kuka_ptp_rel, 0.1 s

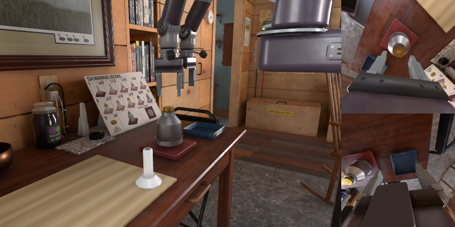R joints 0 44 15 90 0 31 0, 496 -189 986, 0 0 -100, 0 -100 0, 94. L joints -21 40 20 92 0 28 -45, 448 40 981, 0 0 -100, 91 42 0, 60. Torso joints 830. Base. Camera 12 752 1103, 50 -83 -23, -86 -52 -1

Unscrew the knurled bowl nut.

R: PTP_REL {A1 0.00, A2 -0.05, A3 0.02, A4 0.06, A5 0.00, A6 -0.05, A7 0.00}
L: PTP_REL {A1 -0.30, A2 1.89, A3 0.68, A4 -1.04, A5 -1.03, A6 -1.72, A7 1.00}
